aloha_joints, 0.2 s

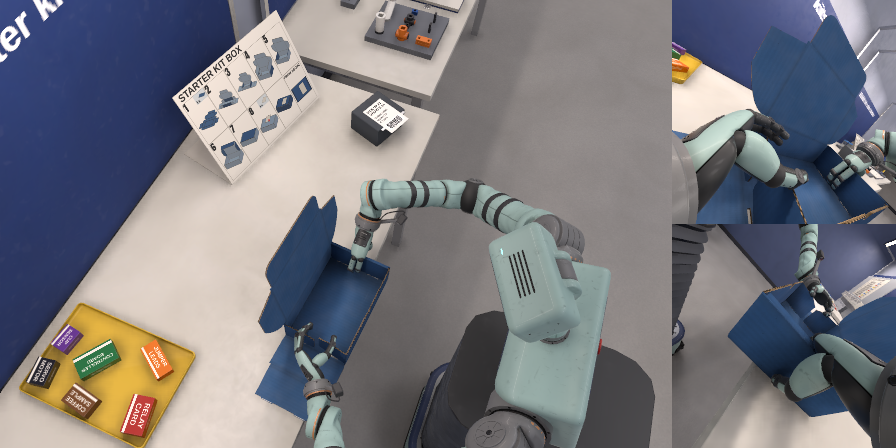R joints 52 44 -22 100 116 -98 -12, 516 -131 817, 1 9 -100, 6 99 9, 5, tips 14 35 101, 17 53 105, 3 53 105. L joints 66 74 -77 113 68 25 75, 524 101 880, -6 -99 -11, -100 7 -6, 48, tips 13 -9 104, 18 -69 105, 3 -70 105. Torso joints 143. Base. Camera 321 509 2137, 19 -47 -86, -92 -38 0
[1.147, 1.294, -1.341, 1.965, 1.194, 0.435, 1.310, 0.59, 0.013, -0.009, 0.104, 0.018, -0.069, 0.105, 0.003, -0.070, 0.105, 0.907, 0.771, -0.388, 1.748, 2.026, -1.707, -0.209, 0.07, 0.014, 0.035, 0.101, 0.017, 0.053, 0.105, 0.003, 0.053, 0.105, 0.143, 0.000, 0.000, 0.000]

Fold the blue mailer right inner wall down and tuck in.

[1.149, 1.291, -1.349, 1.959, 1.193, 0.434, 1.326, 0.59, 0.011, -0.008, 0.105, 0.018, -0.069, 0.105, 0.001, -0.069, 0.105, 0.936, 0.778, -0.421, 1.755, 2.003, -1.722, -0.164, 0.09, 0.014, 0.033, 0.101, 0.016, 0.053, 0.104, 0.003, 0.055, 0.104, 0.142, 0.000, 0.000, 0.000]
